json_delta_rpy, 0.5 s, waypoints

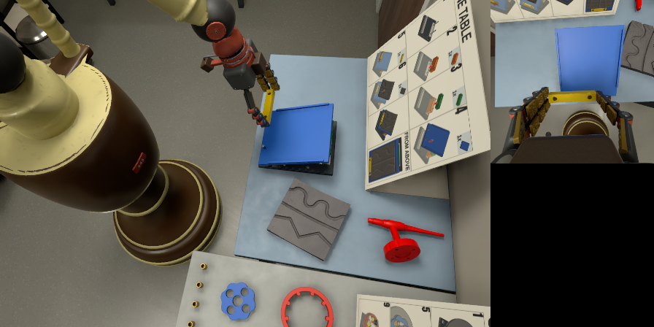R 524 217 118, 28 6 -96, 19 -98 -1, 95. Camera 719 -203 793, -26 34 -91, 93 35 -13

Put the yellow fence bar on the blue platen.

{"arm": {"position": {"x": -3.0, "y": -47.6, "z": -46.7}, "rotation": {"roll": 0.3, "pitch": -3.3, "yaw": 0.0}, "grip": 0.64}}
